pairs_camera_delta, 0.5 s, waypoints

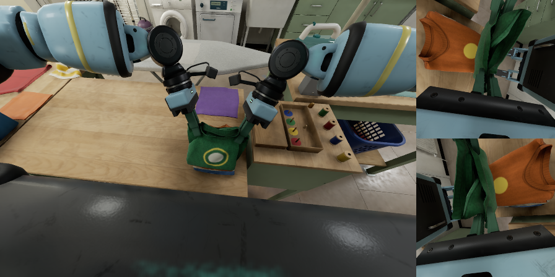R 89 -2 403, -38 77 52, 9 -53 85, 8. L -31 -24 402, 30 82 48, -9 52 -85, 8. Base. Head 6 57. Camera 1326, 0 -54 -84

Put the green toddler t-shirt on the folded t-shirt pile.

R: position x=+7 y=-26 z=+66 rotation rx=-12.2 ry=-0.8 rz=+0.4 grip=-3 | L: position x=+6 y=-26 z=+74 rotation rx=-12.1 ry=-1.3 rz=+0.7 grip=-3 | base forward=+0 left=+0 turn_left=+0.0
